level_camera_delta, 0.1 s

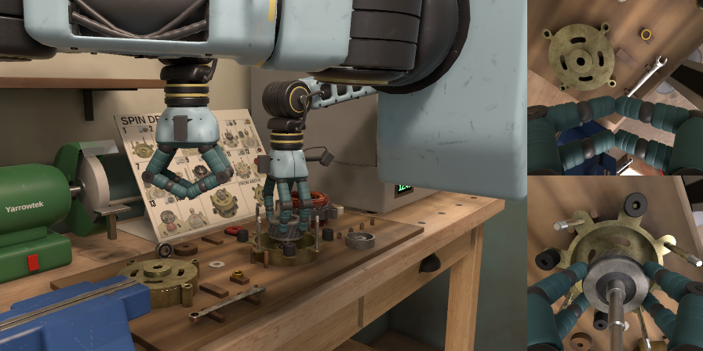R 40 237 838, 0 100 0, 30 0 -95, 52, tips 19 -33 131, 19 35 131, -19 34 131, -19 -34 131. L -104 154 644, 0 100 0, 100 0 -7, 0, tips 19 7 108, 19 -7 109, -19 -7 109, -19 6 109. Base. Camera 318, 0 18 98, 100 0 0

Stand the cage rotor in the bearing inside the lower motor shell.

R499499500500500500485t500523494i501463487m501463487r501535488 L500500500t500499499i500501499m500502499r500499499 B500500500
